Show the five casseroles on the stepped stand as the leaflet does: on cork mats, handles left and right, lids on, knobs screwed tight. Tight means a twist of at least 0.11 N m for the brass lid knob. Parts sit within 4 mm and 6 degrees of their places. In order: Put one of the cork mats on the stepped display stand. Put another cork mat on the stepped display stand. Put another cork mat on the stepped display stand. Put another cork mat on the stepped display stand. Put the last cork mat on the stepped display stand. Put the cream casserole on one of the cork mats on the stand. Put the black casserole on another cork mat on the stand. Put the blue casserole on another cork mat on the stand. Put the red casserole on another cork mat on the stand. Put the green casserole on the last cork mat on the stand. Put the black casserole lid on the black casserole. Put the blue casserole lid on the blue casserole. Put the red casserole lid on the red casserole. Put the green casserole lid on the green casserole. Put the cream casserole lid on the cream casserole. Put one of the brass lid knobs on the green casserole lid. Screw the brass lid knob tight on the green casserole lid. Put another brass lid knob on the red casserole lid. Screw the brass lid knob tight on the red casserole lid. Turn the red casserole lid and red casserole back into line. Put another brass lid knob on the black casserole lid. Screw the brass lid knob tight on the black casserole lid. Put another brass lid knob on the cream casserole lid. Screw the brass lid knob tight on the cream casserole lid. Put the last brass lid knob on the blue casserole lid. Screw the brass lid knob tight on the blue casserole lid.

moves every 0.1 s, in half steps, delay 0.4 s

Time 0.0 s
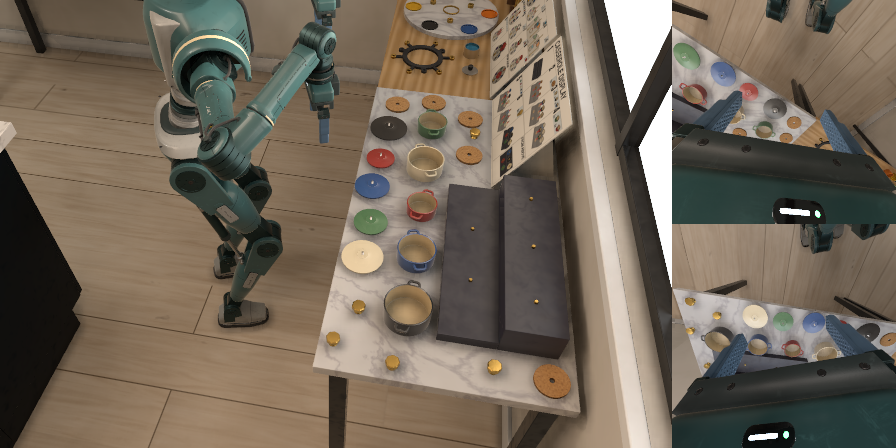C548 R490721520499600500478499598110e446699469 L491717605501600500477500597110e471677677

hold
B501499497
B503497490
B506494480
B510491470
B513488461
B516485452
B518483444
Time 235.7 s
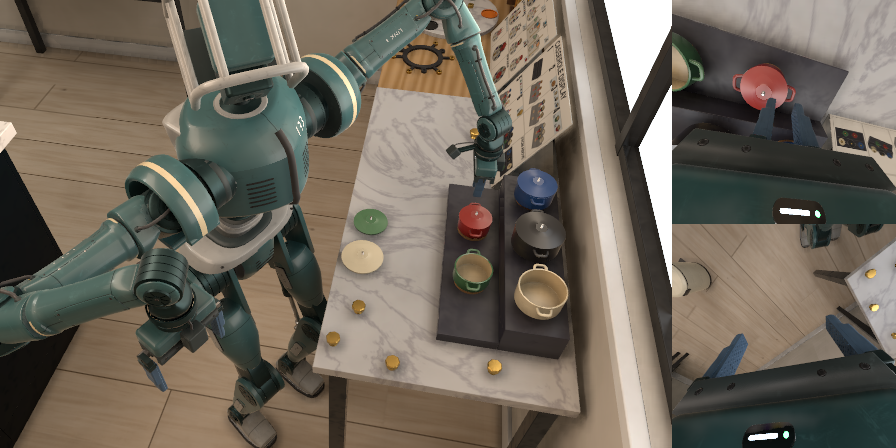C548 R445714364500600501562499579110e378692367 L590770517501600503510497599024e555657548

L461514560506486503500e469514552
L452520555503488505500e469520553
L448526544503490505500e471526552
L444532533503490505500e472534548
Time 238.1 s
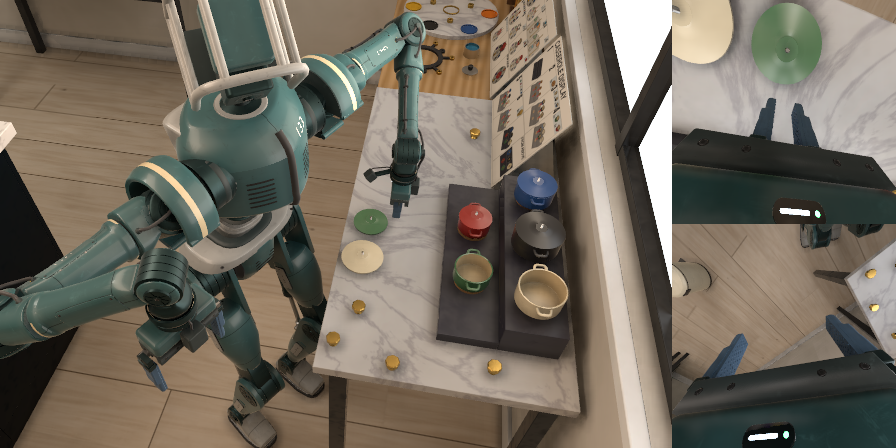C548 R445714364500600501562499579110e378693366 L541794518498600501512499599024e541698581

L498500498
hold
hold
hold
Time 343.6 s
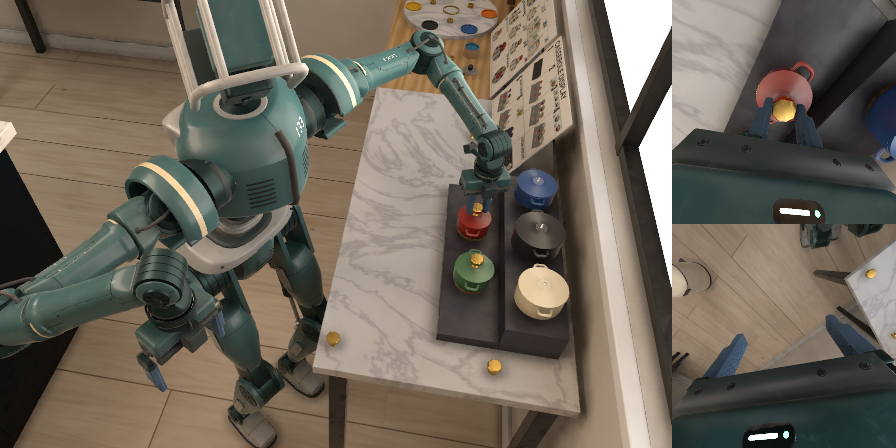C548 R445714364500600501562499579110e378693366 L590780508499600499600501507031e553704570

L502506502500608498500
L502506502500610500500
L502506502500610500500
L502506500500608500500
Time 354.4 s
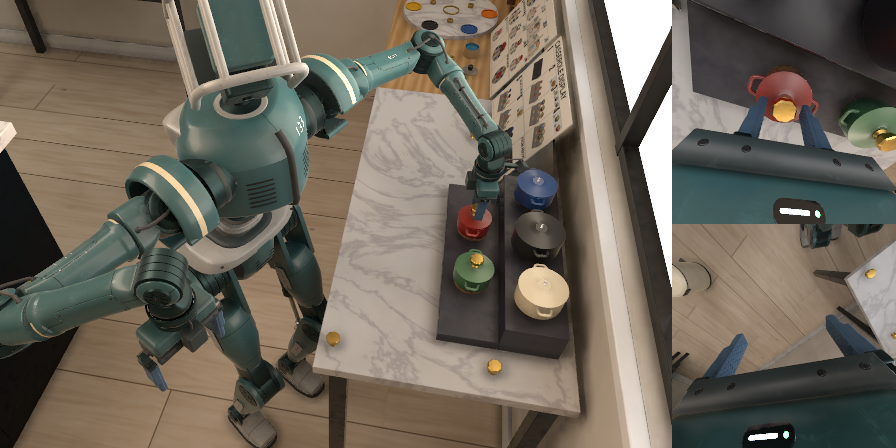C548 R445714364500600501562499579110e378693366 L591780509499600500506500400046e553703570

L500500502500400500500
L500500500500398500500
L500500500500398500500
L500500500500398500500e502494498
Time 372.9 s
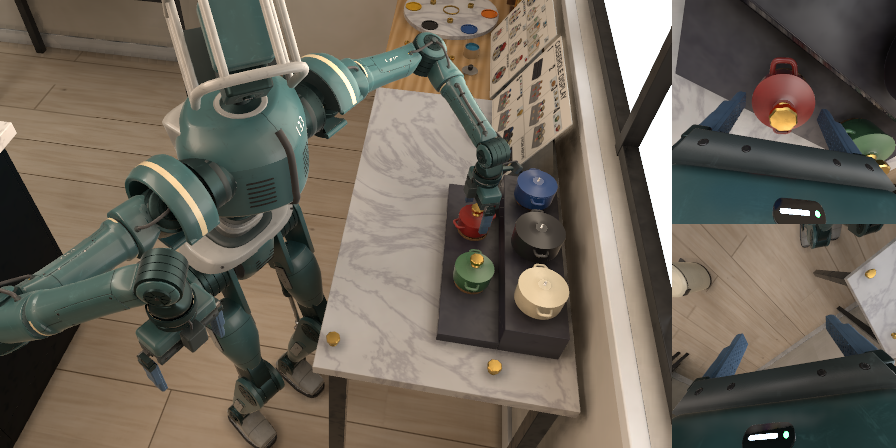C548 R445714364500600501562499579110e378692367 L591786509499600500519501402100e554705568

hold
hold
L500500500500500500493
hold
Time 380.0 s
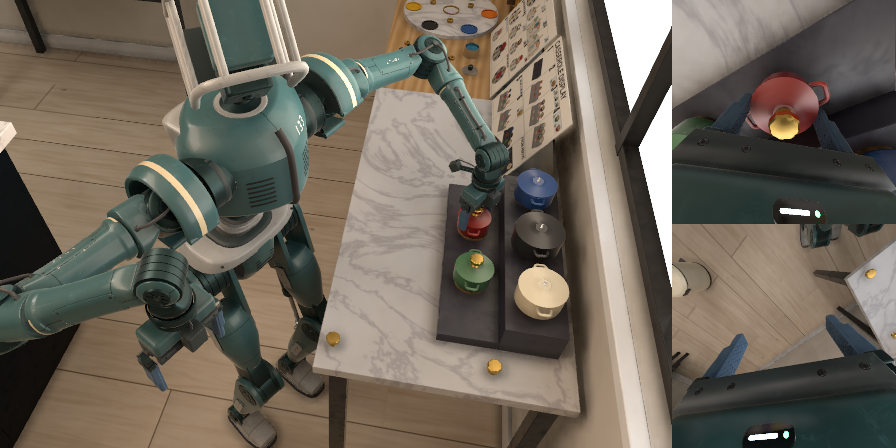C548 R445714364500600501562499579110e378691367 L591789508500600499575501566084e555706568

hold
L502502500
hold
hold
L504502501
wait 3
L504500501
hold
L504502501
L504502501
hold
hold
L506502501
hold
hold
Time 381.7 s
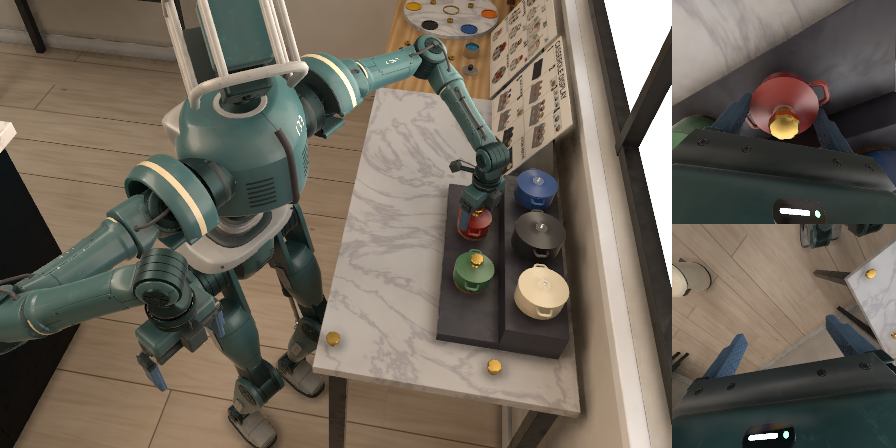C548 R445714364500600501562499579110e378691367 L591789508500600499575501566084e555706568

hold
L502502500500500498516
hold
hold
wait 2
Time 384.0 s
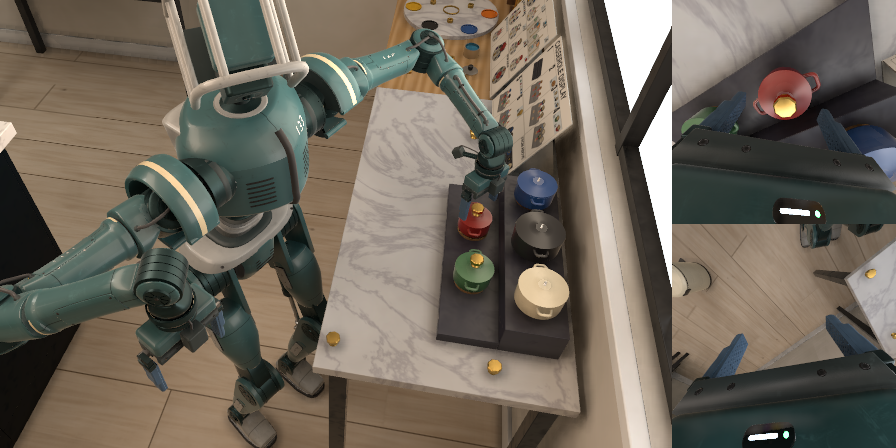C548 R445714364500600501562499579110e378691367 L591777508500600499577501563100e553703570

hold
L500490500500498500493
L500480498500496500500
L492472488500492500493
L479472478500488500493
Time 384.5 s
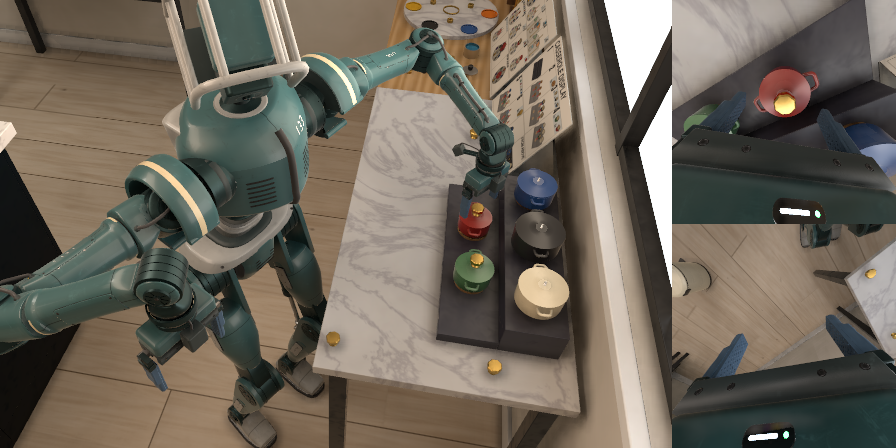C548 R445714364500600501562499579110e378691367 L591776508500600499577501564100e553703570

L464482463500486500493
L451494453500482500493
L440500445500480500493
L433500442500478500493
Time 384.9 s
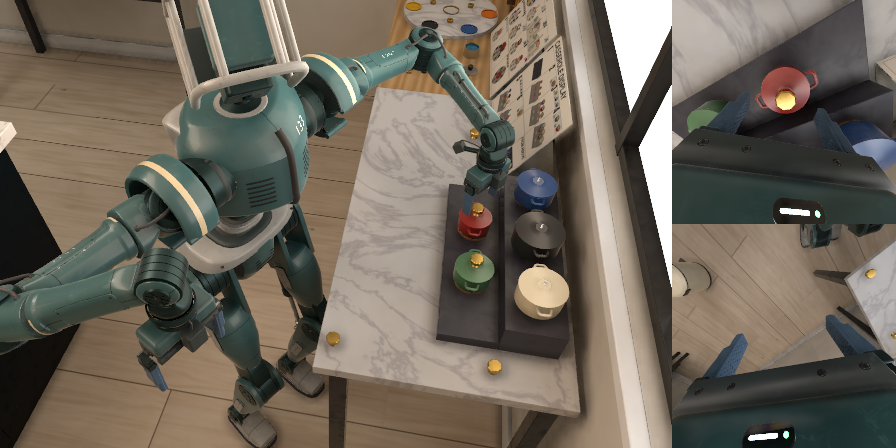C548 R445714364500600501562499579110e378691367 L590772507500600499574501567090e553702571

L431500442500478500493e524510468
L431500438500478500493e529510460
Re502502498 L431502438500478502493
L430506437500478502493
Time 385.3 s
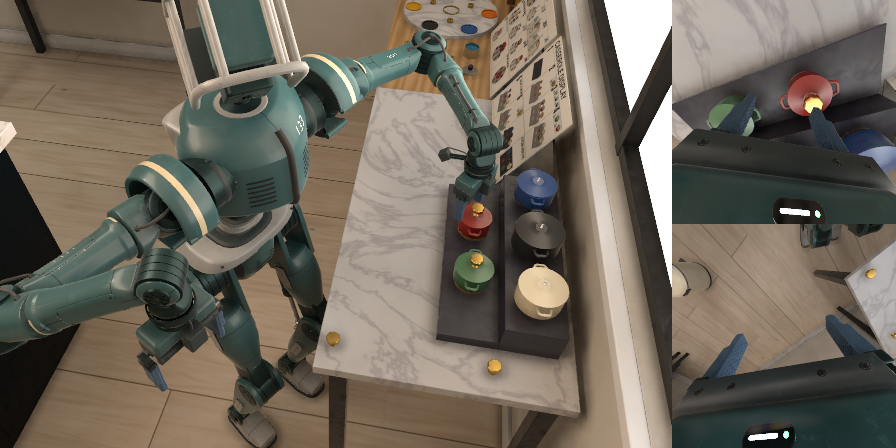C548 R445714364500600501562499579110e378691367 L580769497500600499565500576076e555703568

L430512435500478500494
L433518432500480500500
L432518434500480502500
L431516438498480502500
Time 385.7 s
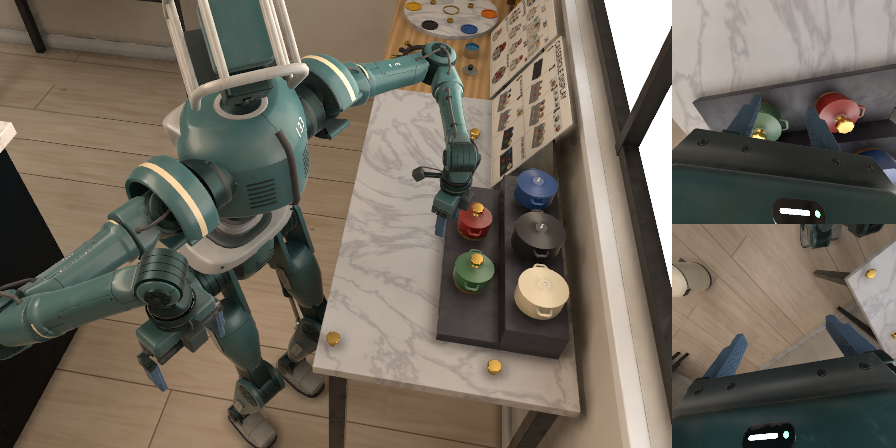C548 R445714364500600501562499579110e378693366 L565769484501600500552500586062e561706559

L431516440498480500500
L431518438500480500500
L433518438500480500500
L433520438500482500500
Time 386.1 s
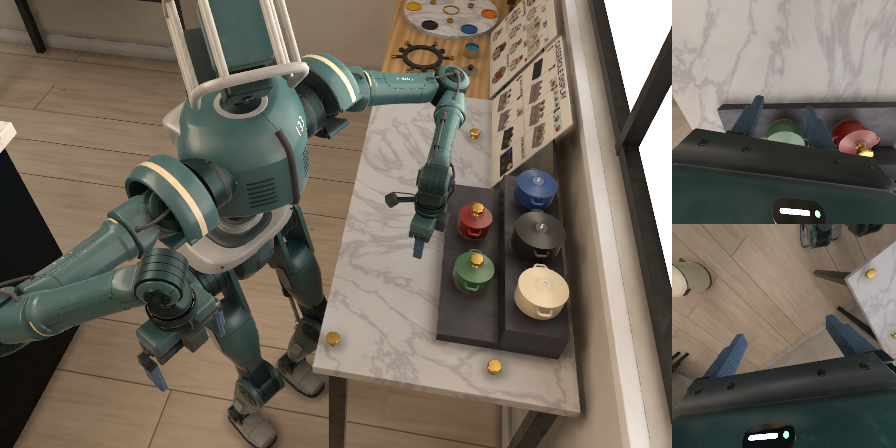C548 R445714364500600501562499579110e378692367 L550773469500600500537500593056e567713543

L433520440500482500500e489532409
Re500500500 L433520440498482500500e483528412
L433516438498480500500
L429514439500480502500
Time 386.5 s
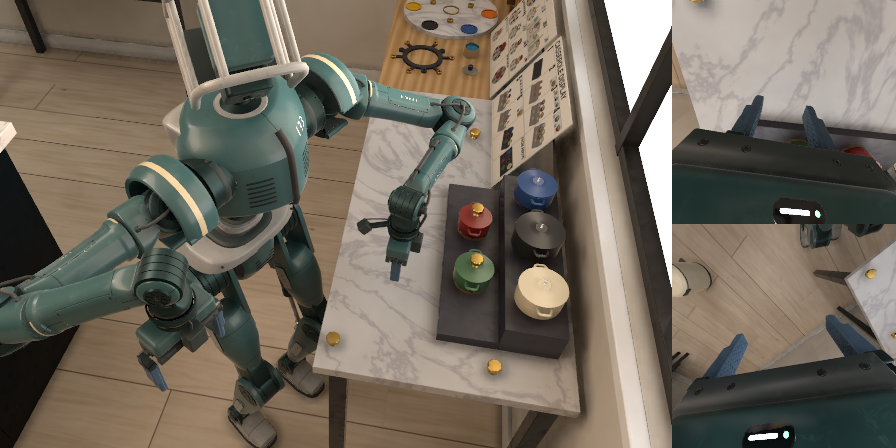C548 R445714364500600501562500579110e378692367 L536776456501600500523500597056e569721524

L429516441500482502500
L430520444498482500500
L438522447498482500500
L447524454500484500500
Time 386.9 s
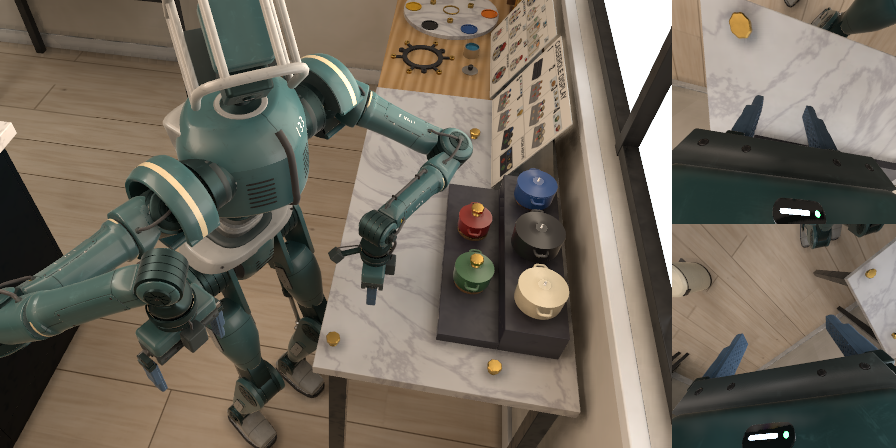C548 R445714364500600501562499579110e378692367 L521781442501600500509500600056e564728504

L465532468500486500500e470516464
L481538481498488500500e480514484
L493534491498492500500
L498524498500496502500
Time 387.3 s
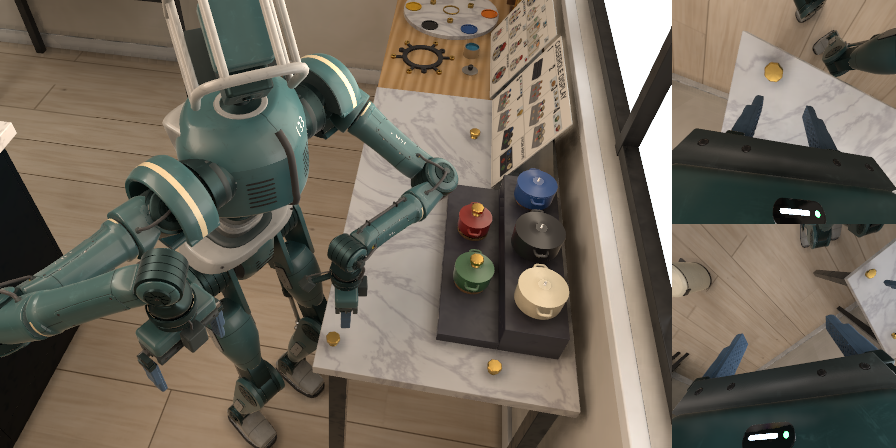C548 R445714364500600501562499579110e378692367 L506785430501600500495500600056e555735487

L500514500500498502500
L500506502
hold
hold
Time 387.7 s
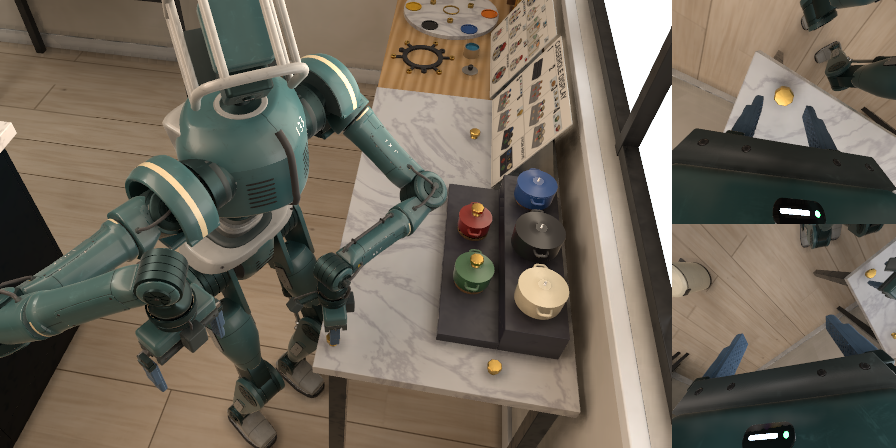C548 R445714364500600501562499579110e378692367 L501792425501600500486500599056e550738482

hold
L502508500
L504516501
L504524501
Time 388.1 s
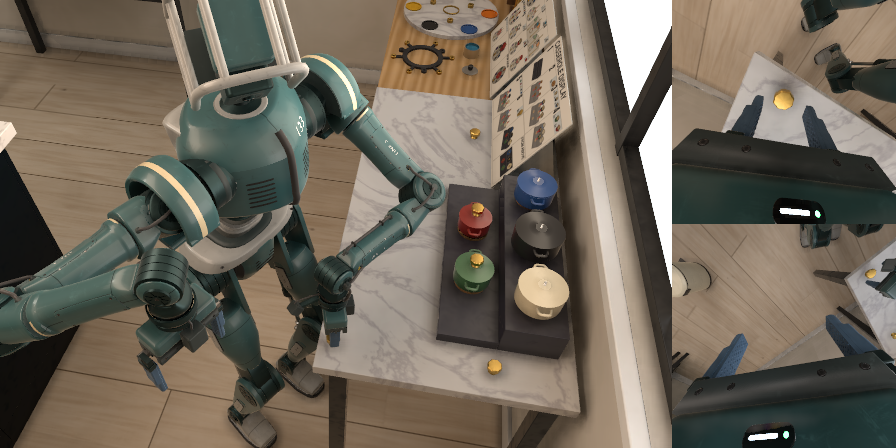C548 R445714364500600501562499579110e378692367 L501794425500600500485500599056e549739483

L504528501
L504530501
L502526500
L500518502
L498510502
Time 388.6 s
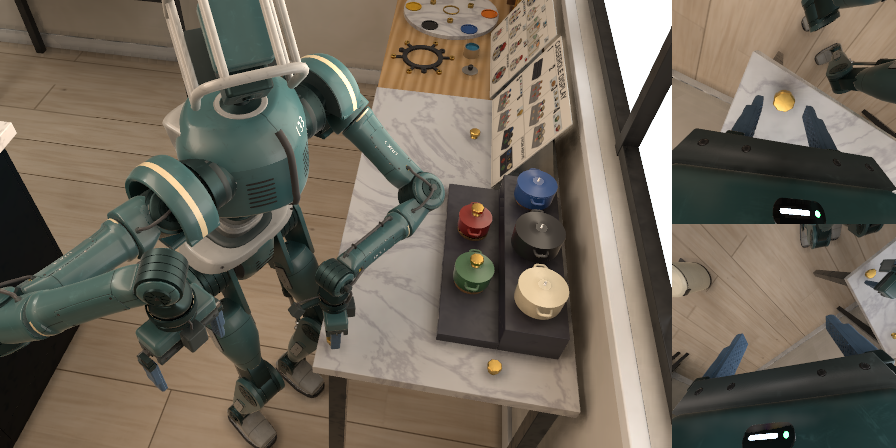C548 R445714364500600501562499579110e378692367 L501797425500600500485500599056e549741484

hold
hold
hold
L500500500500498500460
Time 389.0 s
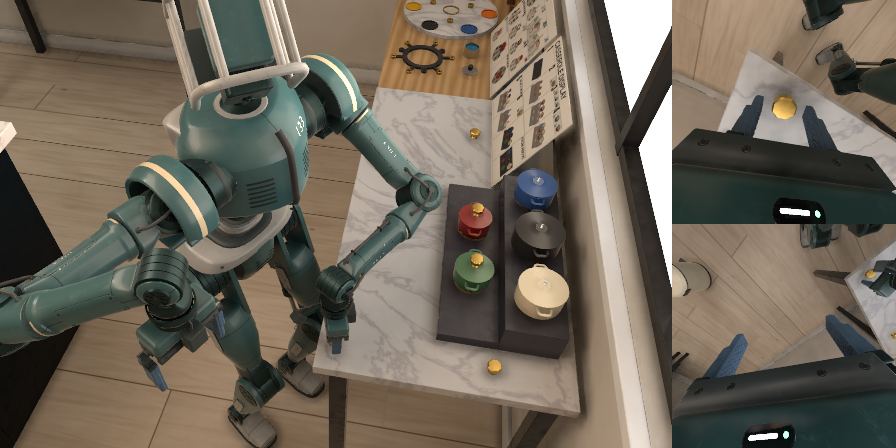C548 R445714364500600501562499579110e378692367 L502803425500600500485500599056e548743485

L500500500500498500460
L500500500500500500460
L500500500500500500460
L500500500500500500466
hold
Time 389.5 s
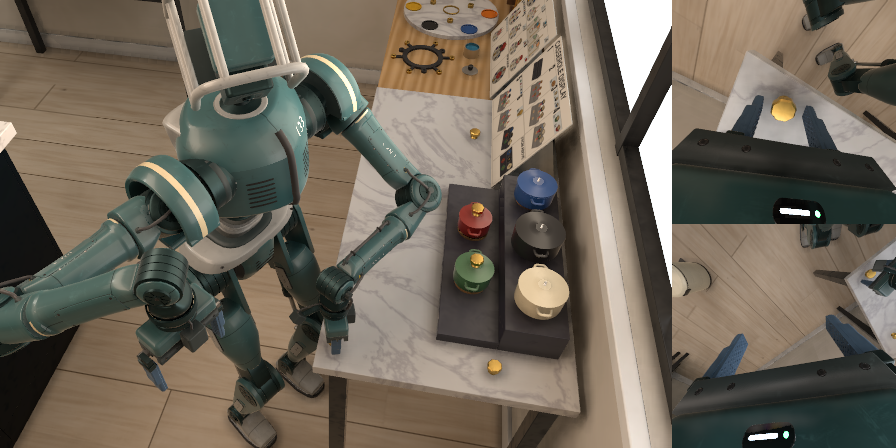C548 R445714364500600501562499579110e378692367 L502803425500600500484500599052e548743485

hold
hold
L500488500500498500500
L502474500500494500500
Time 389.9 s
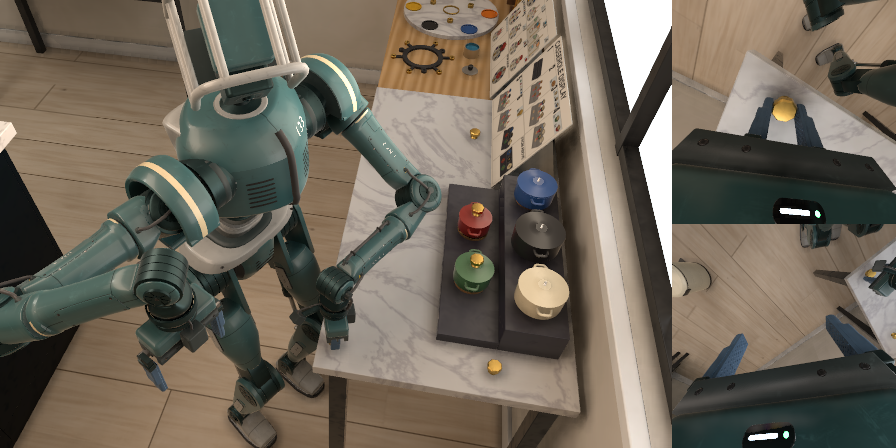C548 R445714364500600501562499579110e378692367 L502803425500600500484500599031e548743485

L502458500500490500500e509484495
L504446501500486500500e511480494
L516436503500480498500e516478499
L531432509500474500500e525478510
L550438519500474500500e533476530
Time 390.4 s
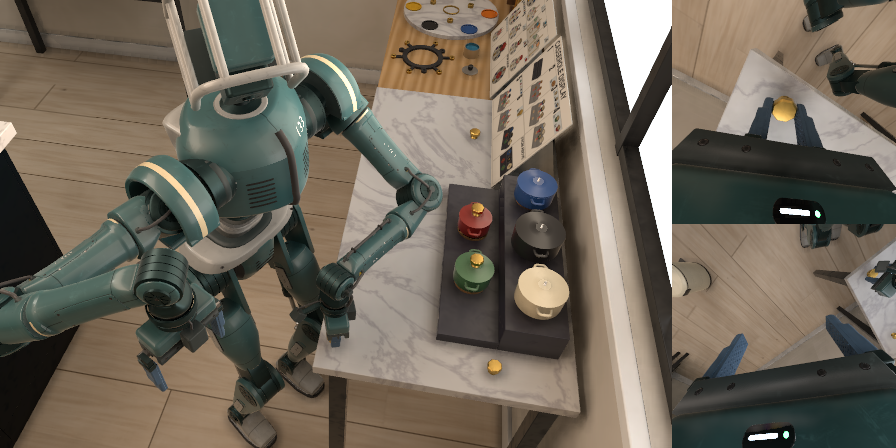C548 R445714364500600501562499579110e378692367 L502800425500600500481500598031e548742485

L564450527500474500500e537478545
L574456531500474500500e538478551
Re502504498 L576458533502474500500e535478555
L574456533502474500500e531474554
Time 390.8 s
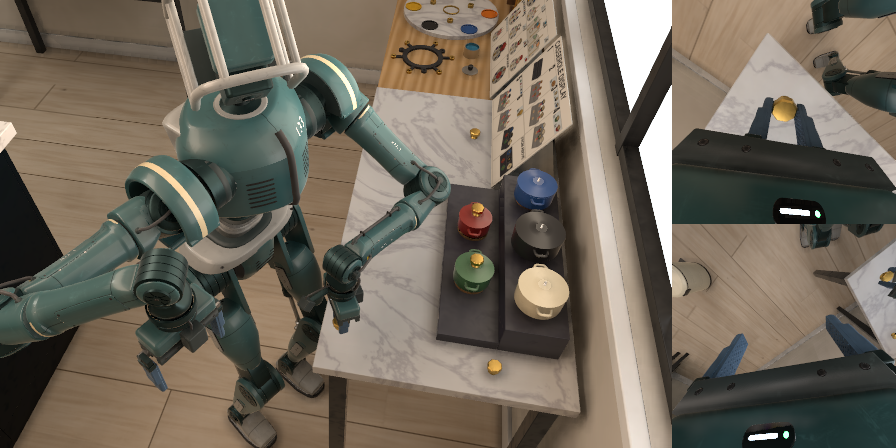C548 R445714364500600501562499579110e378693367 L507786427501600499465501594031e552738485

L572454532500474500500e529472554
L576458531500474498500
L578460532500474498500
L574462531500476500500
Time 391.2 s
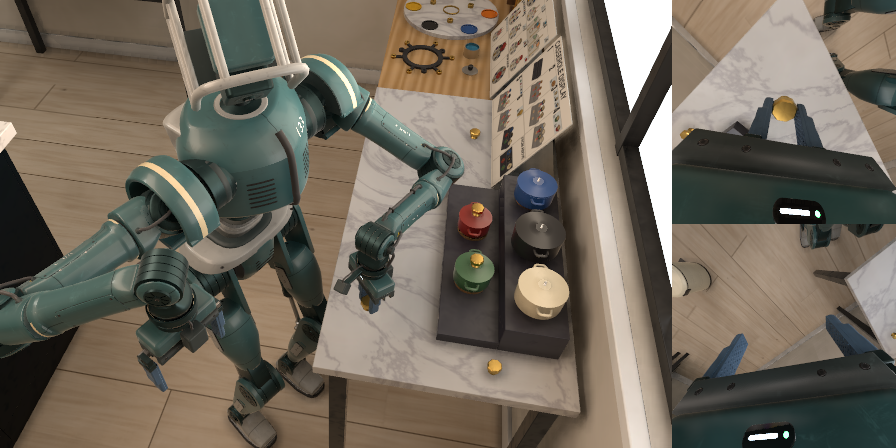C548 R445714364500600501562499579110e378693367 L523776434500600500447500585031e560733496

L570460532500476500500
L571458534500474500500
L575460535500474500500
L575462535502474500500
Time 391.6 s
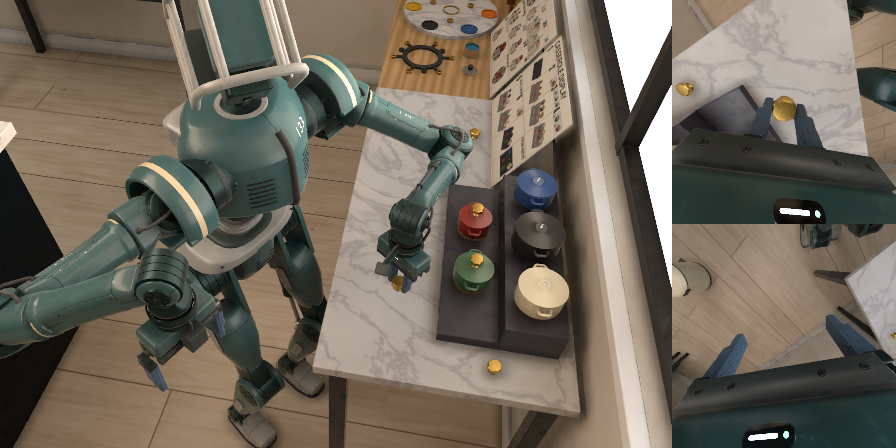C548 R445714364500600501562499579110e378693367 L539766441501600500432501573031e566727508

L575466537502472500500
L577478535500470498500e502476545
Re498496502 L579490536500468498500e501480543
L581494536500468500500e500484538
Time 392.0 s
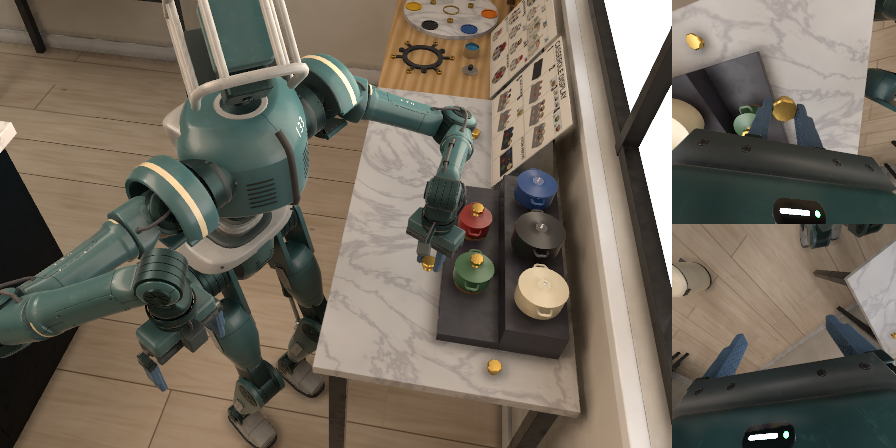C548 R445714364500600501562499579110e378693367 L556758449500600500419500558031e569722520

L581494536500468500500
L581492538500468498500
L580494540500466498500
L581498538500466500500
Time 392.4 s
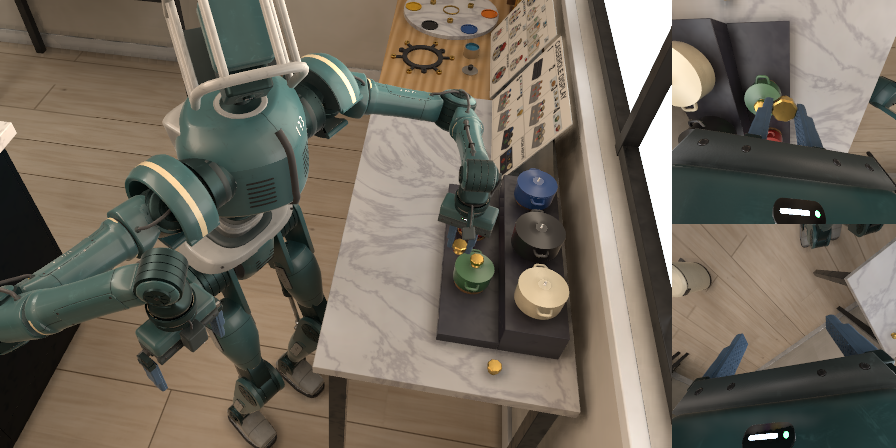C548 R445714365500600501562499579110e378692367 L573754457500600501407500538031e569717529

L583500536500468500500
L583502538500468498500
L582500540500468498500
L582496540500466498500
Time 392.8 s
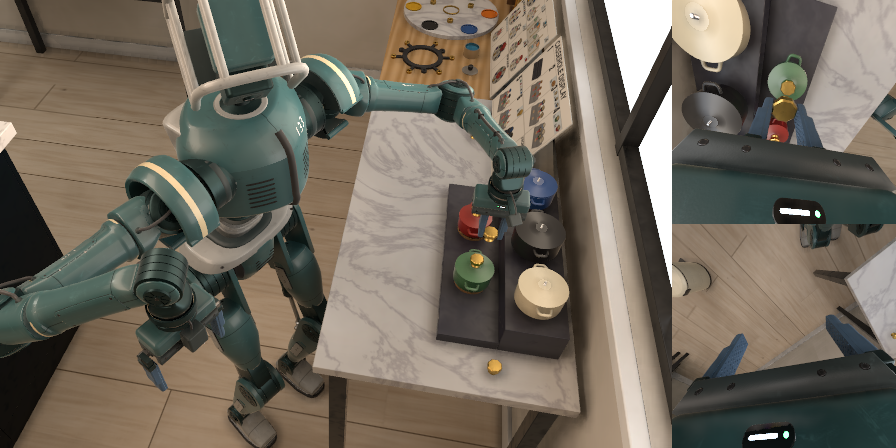C548 R445714364500600501562499579110e378693367 L590752466500600501401500514031e569714535

L579494538500468500500
L570496530500470500500
L559502522500474498500
L536514514500480498500e503494492
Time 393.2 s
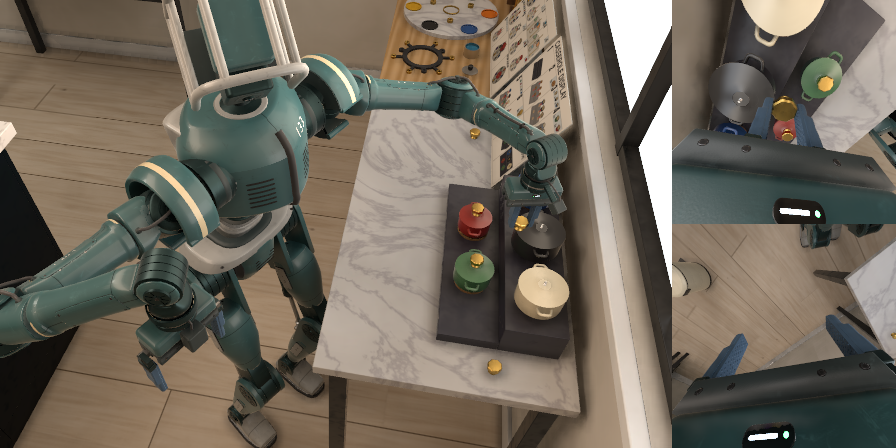C548 R445714364500600501562499579110e378693367 L609753475500600501401500489031e569713537

Re500498500 L517524509500484498500
L506522503500490498500
L500514502500494500500
L498508500
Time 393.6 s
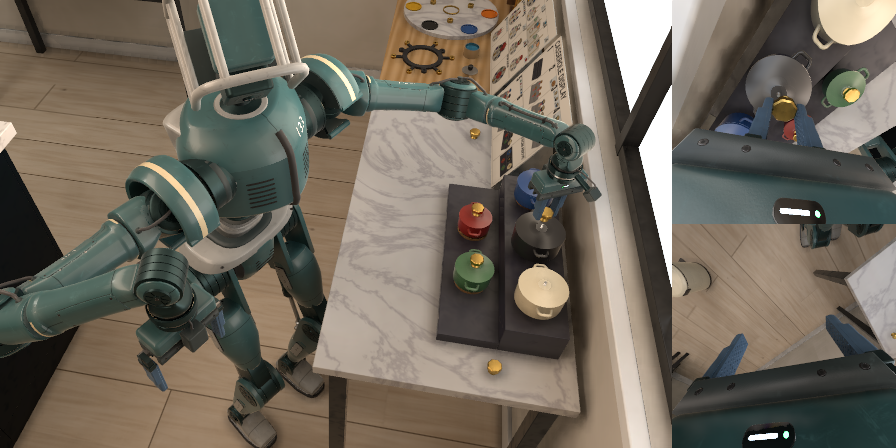C548 R445714364500600501562500579110e378693367 L623753481500600501405500467031e570711533

L500504498
L500502500
hold
L498500500
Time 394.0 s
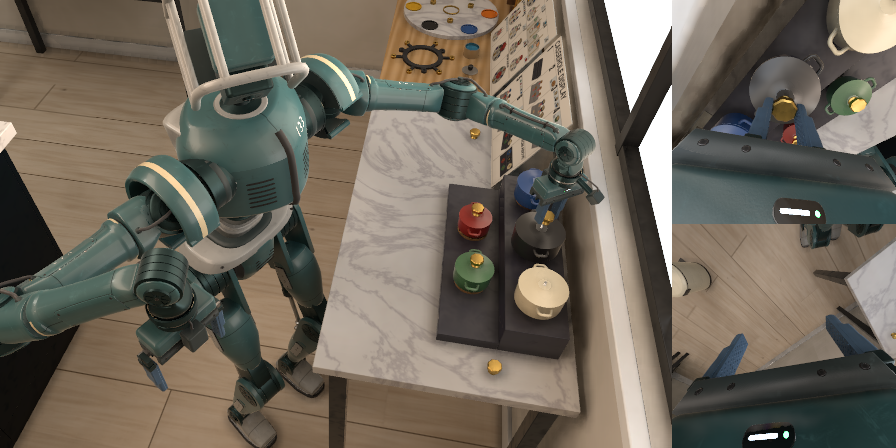C548 R445714364500600501562499579110e378692367 L624757482500600501408500461031e570712533

hold
hold
hold
L500502500
L498504500
